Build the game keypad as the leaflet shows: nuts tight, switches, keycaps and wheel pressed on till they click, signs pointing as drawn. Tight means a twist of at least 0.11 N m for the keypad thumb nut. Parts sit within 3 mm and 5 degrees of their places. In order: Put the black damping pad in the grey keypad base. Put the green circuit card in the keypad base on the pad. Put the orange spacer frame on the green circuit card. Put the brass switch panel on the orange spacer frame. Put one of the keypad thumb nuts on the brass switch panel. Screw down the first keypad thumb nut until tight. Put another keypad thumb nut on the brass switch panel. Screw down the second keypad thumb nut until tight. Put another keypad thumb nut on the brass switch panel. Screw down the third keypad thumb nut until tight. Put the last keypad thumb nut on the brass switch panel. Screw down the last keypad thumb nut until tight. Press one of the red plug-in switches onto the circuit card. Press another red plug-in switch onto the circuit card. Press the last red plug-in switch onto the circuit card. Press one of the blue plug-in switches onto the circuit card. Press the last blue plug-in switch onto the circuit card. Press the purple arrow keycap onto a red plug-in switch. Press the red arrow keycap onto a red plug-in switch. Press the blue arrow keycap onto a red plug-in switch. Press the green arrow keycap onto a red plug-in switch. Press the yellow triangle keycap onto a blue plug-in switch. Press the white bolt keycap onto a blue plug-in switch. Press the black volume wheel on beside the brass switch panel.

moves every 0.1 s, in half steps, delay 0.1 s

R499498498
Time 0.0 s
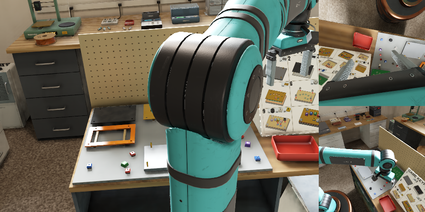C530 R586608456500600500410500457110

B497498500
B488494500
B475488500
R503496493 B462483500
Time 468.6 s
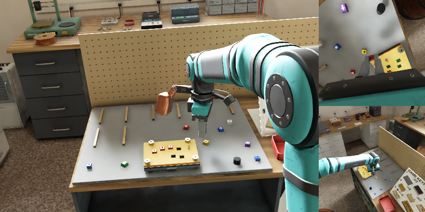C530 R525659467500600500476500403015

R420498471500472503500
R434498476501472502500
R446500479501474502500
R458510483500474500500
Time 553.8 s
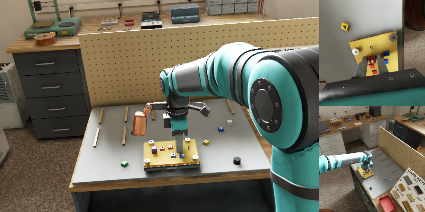C530 R509666461500600500504500400027

R500476497
R500472497
R502472499
R500478500
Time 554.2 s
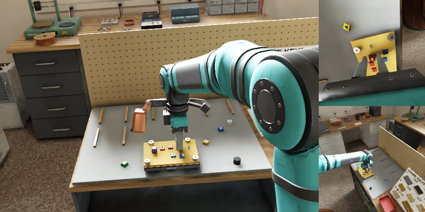C530 R509662461500600500504500400027

hold
hold
hold
hold
R502494499500498500505
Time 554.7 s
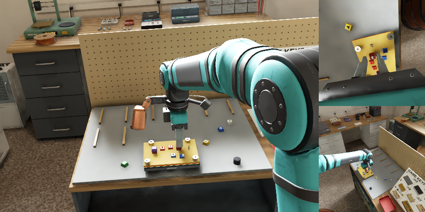C530 R509661461500600500504500400027

R503492498
R506490501500496500497
R511492505
R522494517500496500500
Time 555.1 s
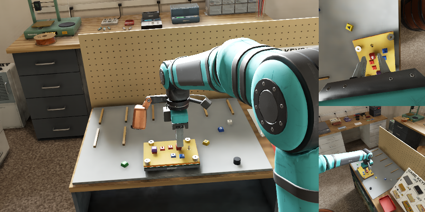C530 R510660461500600500506500400029

R533498526500496500500
R547498538500494500500
R556500548
R566498556502494499500
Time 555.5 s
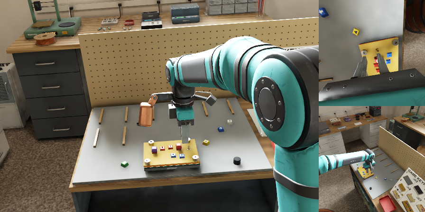C530 R515660466500600499508499400029

R573498561
R577496563502494499500
R579496564
R577496563500494500500
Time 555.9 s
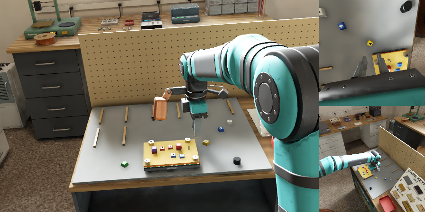C530 R527660476500600500511500401029

R576498562500494500500
R572498560
R568498555502496499500
R560498546502496499500
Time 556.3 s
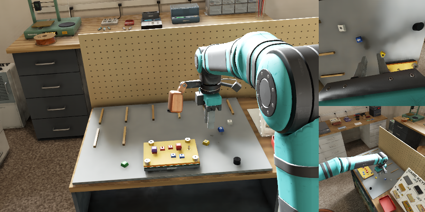C530 R538660486499600499514500401029

R548500537502494499500
R537504528
R528512522500494500500
R520524515
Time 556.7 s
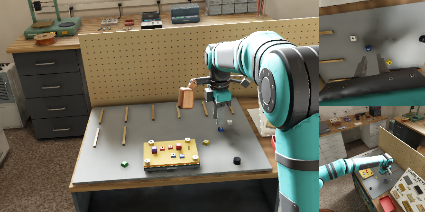C530 R545661491500600500517500401029

R517536510500494500500
R509538506
R505532504
R502520499
